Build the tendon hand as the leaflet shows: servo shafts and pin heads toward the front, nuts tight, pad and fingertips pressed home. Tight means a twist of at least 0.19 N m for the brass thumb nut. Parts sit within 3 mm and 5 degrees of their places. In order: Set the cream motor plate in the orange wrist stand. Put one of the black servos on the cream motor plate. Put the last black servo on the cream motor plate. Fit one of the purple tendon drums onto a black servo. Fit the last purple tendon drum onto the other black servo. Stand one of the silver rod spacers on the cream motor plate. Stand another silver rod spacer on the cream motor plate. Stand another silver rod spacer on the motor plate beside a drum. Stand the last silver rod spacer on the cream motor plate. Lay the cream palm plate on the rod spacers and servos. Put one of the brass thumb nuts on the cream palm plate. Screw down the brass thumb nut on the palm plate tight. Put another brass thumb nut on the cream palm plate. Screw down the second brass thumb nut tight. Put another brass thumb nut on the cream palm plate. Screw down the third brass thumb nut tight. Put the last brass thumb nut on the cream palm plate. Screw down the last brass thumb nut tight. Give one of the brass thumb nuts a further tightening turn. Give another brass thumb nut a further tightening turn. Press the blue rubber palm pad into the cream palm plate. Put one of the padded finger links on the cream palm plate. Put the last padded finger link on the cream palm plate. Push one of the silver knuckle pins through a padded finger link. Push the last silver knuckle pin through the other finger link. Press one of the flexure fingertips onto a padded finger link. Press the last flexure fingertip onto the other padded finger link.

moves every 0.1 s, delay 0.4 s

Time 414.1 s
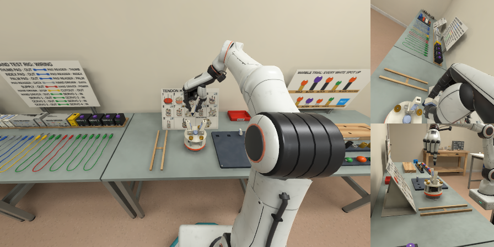C539 R506591390499600499402499519006t521546676i522583678m509564589r485561580l469559573e536543287

hold
hold
hold
hold
hold
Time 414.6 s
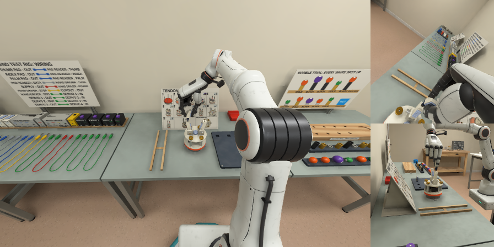C539 R504598390497600497400498502006t522546676i522583678m509564589r485561580l469559573e536544291

R501499499
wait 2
R501503499501497501500t502521493i504479492
R501507499501495502500t502524492i504477491
R501506499500496502500i504476491
R500502499
R501500498
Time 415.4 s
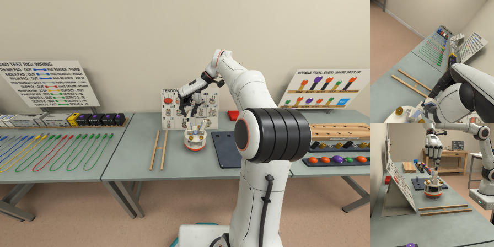C539 R504598390497600497400497501006t522546676i522583678m509564589r485561580l469559573e536544292

R502500498
R503500499
R502500501
R501501501
R500501500
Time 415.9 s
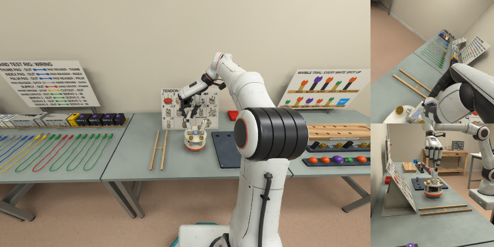C539 R504600390495600498400495496003t522548676i522582678m509564589r485562579l469559573e536545293

R499500500
R499501499
hold
R501502498
hold
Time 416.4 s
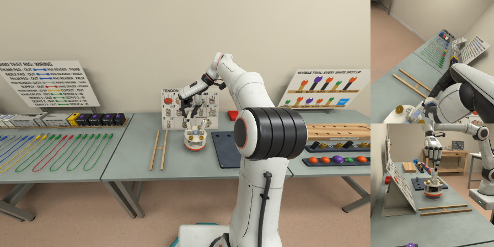C539 R504600391495600497400495497004t522548676i522583678m509564589r485562579l469559573e536545293

hold
hold
R502501499501500503500
R503502499501501506500
R503505498
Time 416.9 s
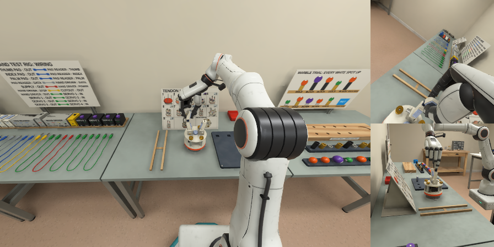C539 R504601391495600497400495497004t522548676i522583678m509564589r485562579l469559573e536545293

R502508498
R501510499
R502512499500500500500
hold
hold
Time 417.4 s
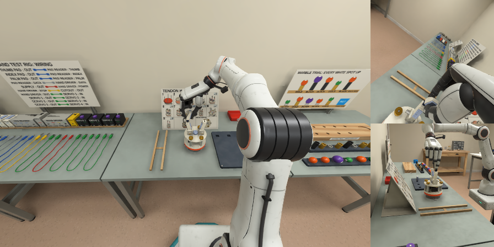C539 R504602390489599498401489497004t522548676i522583678m509564589r485562579l469559573e537545292

hold
R501505500
R501501501
R501499500
R501496499
hold
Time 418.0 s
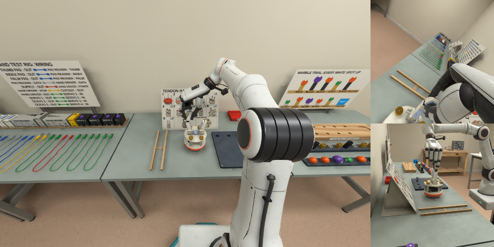C539 R504603390489599499401489497004t521548676i522583678m509564589r485562579l469559573e537545292

R501497498
hold
hold
Rt501518495i503481494
Rt500506498i501494498
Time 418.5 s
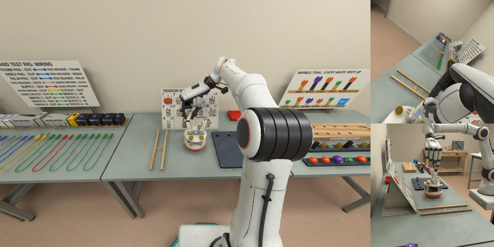C539 R504602390489599498401489497005t522547676i522583678m509564589r485562579l469559573e537545292

Rt500499500i500501500
Rt500499500
Rt501499500i500502500
Rt500499500i499502500
Rt500495500i499507500m500499502r500499502l500499502
Rt500494500i499507500m500500503r500500505l500498505
Rt500496500m500498510r500499506
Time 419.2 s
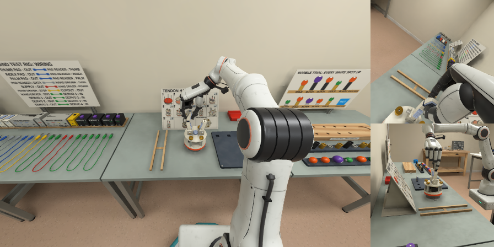C539 R504602390489599499401489497008t521545676i522585679m509564589r485562579l469559573e537545292

Rt500499500m500499506r501495506l501498508
Rt500501500m500499510r501496506
Rm500500507r500500505l501499505
Rm499500507r500501505
Rr500500503l500500502
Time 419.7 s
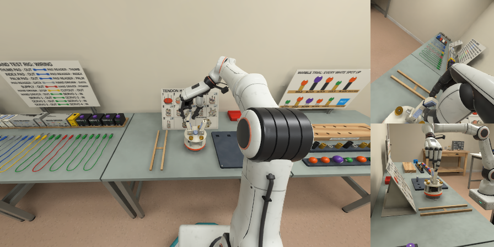C539 R504602390489599498401489497017t521539676i521593679m509562596r485560585l469557578e537545292

Rr500499502
R501496499r500499501
R502483499r500500501
R505468498500501500500
R511460498500506500500
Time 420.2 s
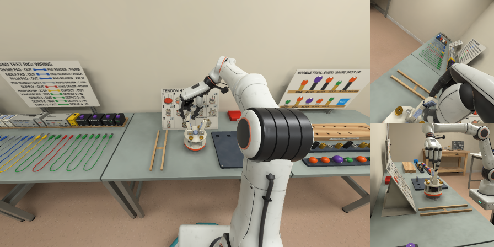C539 R504602390489599498401489497016t522540676i521594679m509561605r486557593l469555584e537545292

R519464501500511499500
R532488505499518499500
R544516510498523499500
R551531512499526499500
R553533512500527499500
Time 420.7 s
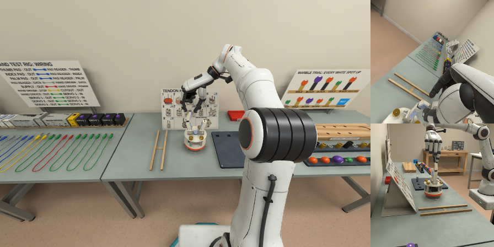C539 R508588390490599499401490504016t521540676i521594679m509561605r486557594l469556585e538544291

R554530511500526499500
R556529511499526498500
R556528511499526497500
R556527512500526497500
R556528511500526497500
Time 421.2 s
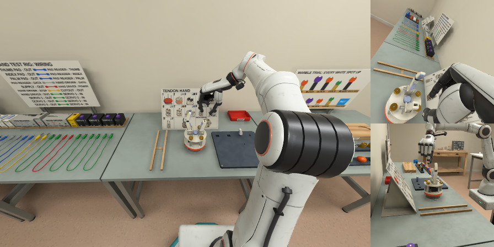C539 R535600396491600500414492551016t521540676i522594679m509561605r486557594l469556585e543541283

R554530509500527497500
R553532509500527497500
R552532509500526497500
R551529510500525497500
R548525510500523497500
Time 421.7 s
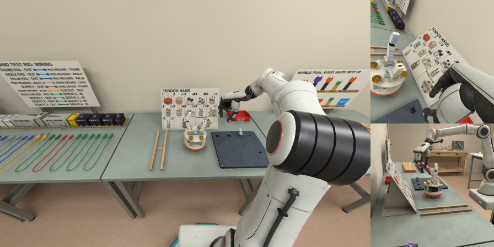C539 R562614401493600500444496583016t521540676i522594679m509561605r486557594l469556585e546541282

R540519508500519497500
R529514505500514497500
R516507502501508497500
hold
hold
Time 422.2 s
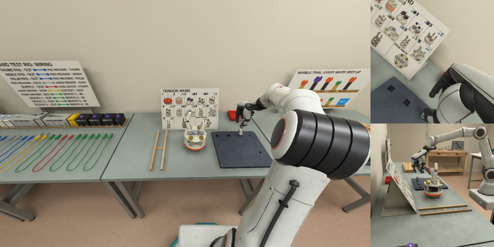C539 R589629406495600500487499599016t521540676i522594679m509561605r486557594l469556585e551543285

hold
hold
hold
R499499499
hold
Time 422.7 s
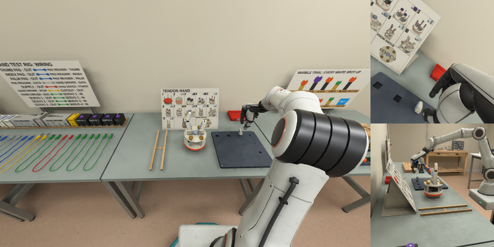C539 R595632407497600501497499600016t521540676i522594679m509561605r486557594l469556585e553544287

R499499499
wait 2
R499510498
R498521497500501500500
R498529497
R499527498
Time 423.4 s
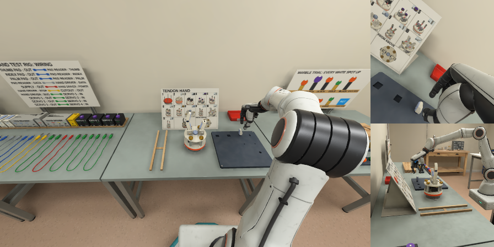C539 R595632407498600501496499600016t521540676i522594679m509561605r486557594l469556585e552544286

R500523499500500500500
R500517499
R499509499
R500502499
hold
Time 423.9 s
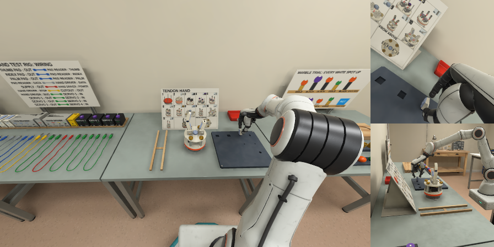C539 R594644406498600500497500600016t521540676i522594679m509561605r486557594l469556585e554545289

hold
Rt500502500i500495499
Rt500504500i501493499
Rt500504500
Rt500504500i500496500
Rt500503500i500497500
